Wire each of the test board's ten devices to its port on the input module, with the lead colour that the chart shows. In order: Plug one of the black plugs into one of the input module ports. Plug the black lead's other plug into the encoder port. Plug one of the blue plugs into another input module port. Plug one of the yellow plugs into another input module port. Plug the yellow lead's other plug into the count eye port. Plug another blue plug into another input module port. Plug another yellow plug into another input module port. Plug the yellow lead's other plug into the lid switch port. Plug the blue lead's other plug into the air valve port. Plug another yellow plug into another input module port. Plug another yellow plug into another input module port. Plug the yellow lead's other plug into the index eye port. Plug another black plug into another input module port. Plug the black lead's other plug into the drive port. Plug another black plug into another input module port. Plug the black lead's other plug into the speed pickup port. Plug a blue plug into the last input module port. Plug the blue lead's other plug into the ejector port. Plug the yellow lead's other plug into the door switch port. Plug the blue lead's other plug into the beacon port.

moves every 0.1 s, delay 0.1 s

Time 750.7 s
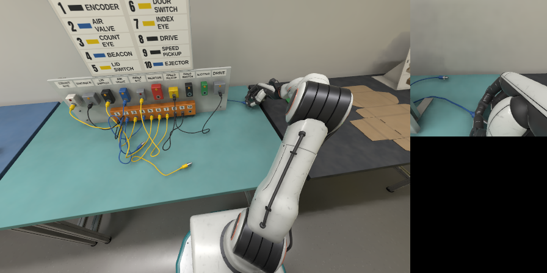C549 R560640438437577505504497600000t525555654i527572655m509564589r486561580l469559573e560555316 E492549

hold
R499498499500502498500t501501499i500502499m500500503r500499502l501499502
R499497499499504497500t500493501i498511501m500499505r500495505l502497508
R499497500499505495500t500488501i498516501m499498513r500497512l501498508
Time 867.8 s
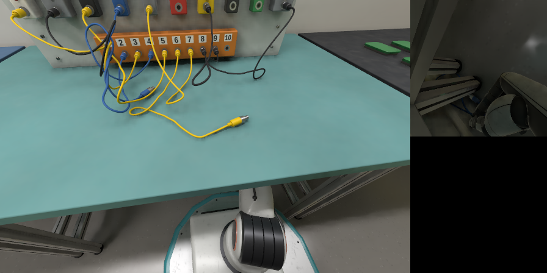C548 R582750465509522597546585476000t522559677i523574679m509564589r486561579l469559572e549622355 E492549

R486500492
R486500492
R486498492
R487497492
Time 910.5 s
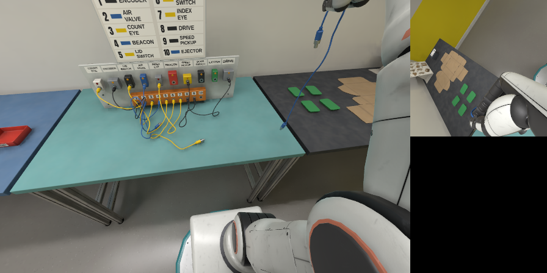C548 R578512366526537589560566455000t522559677i523574679m509564589r486561579l469559572e535537246 E492549

hold
hold
hold
hold
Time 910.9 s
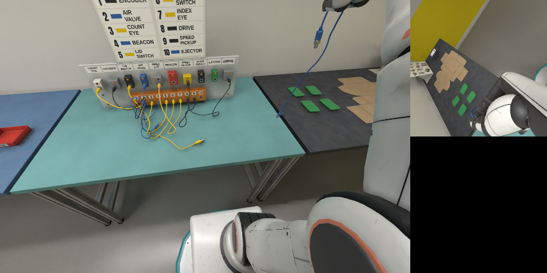C548 R578512366526537589560566455000t522559677i523574679m509564589r486561579l469559572e535537246 E492549

hold
hold
hold
hold
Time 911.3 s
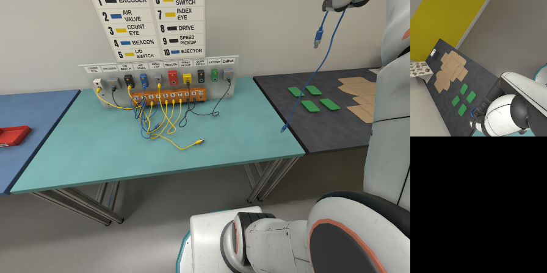C548 R578512366526537589560566455000t522559677i523574679m509564589r486561579l469559572e535537246 E492549

hold
hold
hold
hold
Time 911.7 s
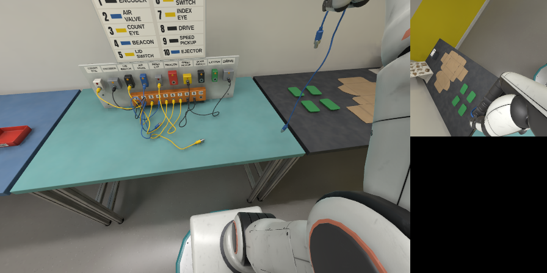C548 R578512366526537589560566455000t522559677i523574679m509564589r486561579l469559572e535537246 E492549

hold
hold
hold
hold
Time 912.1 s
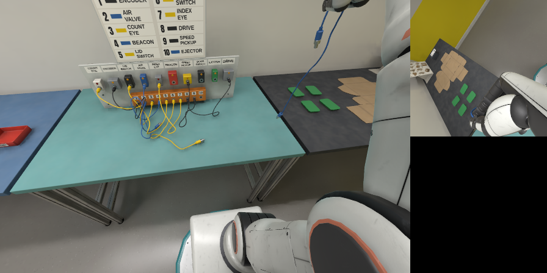C548 R578512366526537589560566455000t522559677i523574679m509564589r486561579l469559572e535537246 E492549

hold
hold
hold
hold
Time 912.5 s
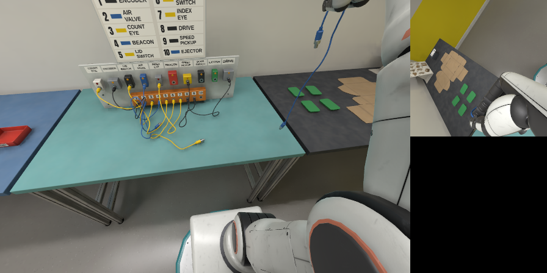C548 R578512366526537589560566455000t522559677i523574679m509564589r486561579l469559572e535537246 E492549

hold
hold
hold
hold
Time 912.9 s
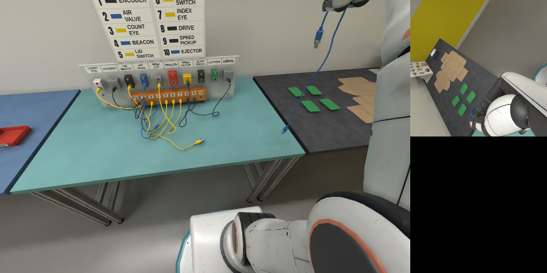C548 R578512366526537589560566455000t522559677i523574679m509564589r486561579l469559572e535537246 E492549

hold
hold
hold
hold
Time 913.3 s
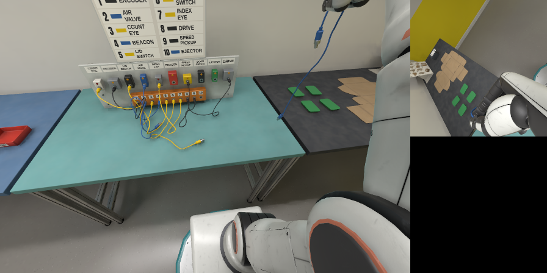C548 R578512366526537589560566455000t522559677i523574679m509564589r486561579l469559572e535537246 E492549

hold
hold
hold
hold
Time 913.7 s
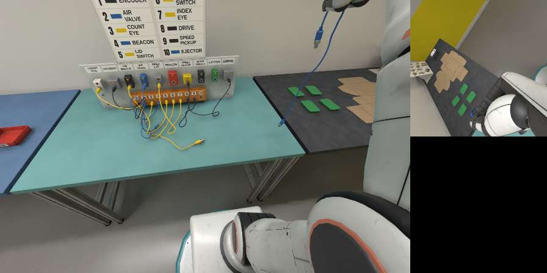C548 R578512366526537589560566455000t522559677i523574679m509564589r486561579l469559572e535537246 E492549

hold
hold
hold
hold
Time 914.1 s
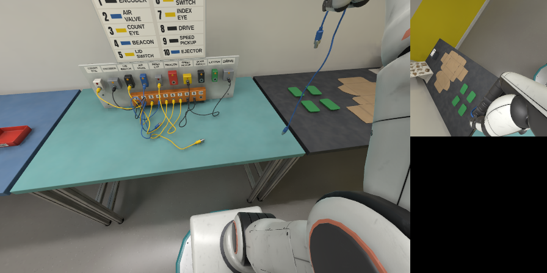C548 R578512366526537589560566455000t522559677i523574679m509564589r486561579l469559572e535537246 E492549

hold
hold
hold
hold
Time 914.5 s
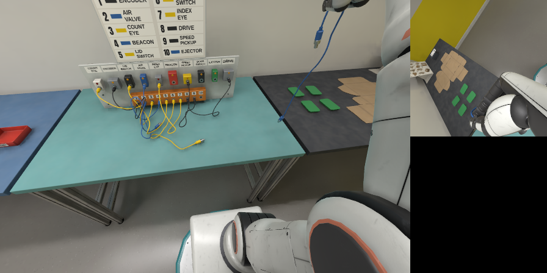C548 R578512366526537589560566455000t522559677i523574679m509564589r486561579l469559572e535537246 E492549

hold
hold
hold
hold
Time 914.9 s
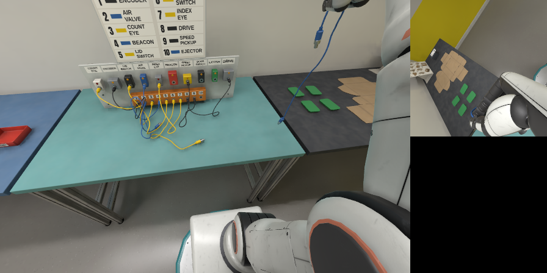C548 R578512366526537589560566455000t522559677i523574679m509564589r486561579l469559572e535537246 E492549

hold
hold
hold
hold
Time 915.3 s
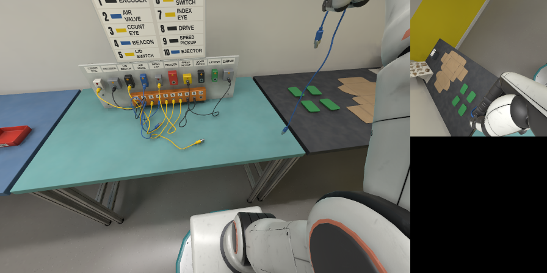C548 R578512366526537589560566455000t522559677i523574679m509564589r486561579l469559572e535537246 E492549

hold
hold
hold
hold
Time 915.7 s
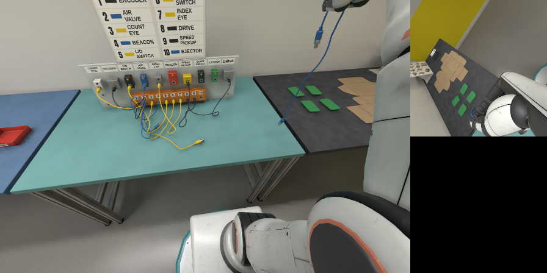C548 R578512366526537589560566455000t522559677i523574679m509564589r486561579l469559572e535537246 E492549

hold
hold
hold
hold
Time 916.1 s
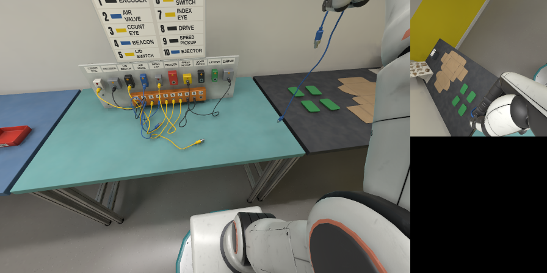C548 R578512366526537589560566455000t522559677i523574679m509564589r486561579l469559572e535537246 E492549

hold
hold
hold
hold
